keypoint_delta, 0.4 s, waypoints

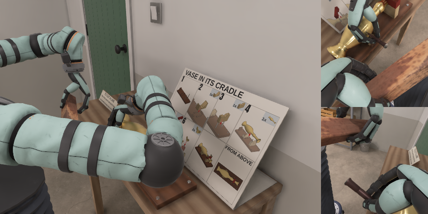R -159 393 642, -46 84 -29, -48 4 88, 6, tips 12 30 104, 17 48 105, 3 48 105. L -284 322 658, -51 74 -44, -71 -65 -27, 31, tips 13 -18 104, 19 -61 105, 3 -62 105. Base. Camera 522, 0 44 90, 100 0 0

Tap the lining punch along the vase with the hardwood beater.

R503502502497500506503499495t500513495i500494498m500494497 L500500500511509504490489496t503471490i499517495m500510497 B500500500
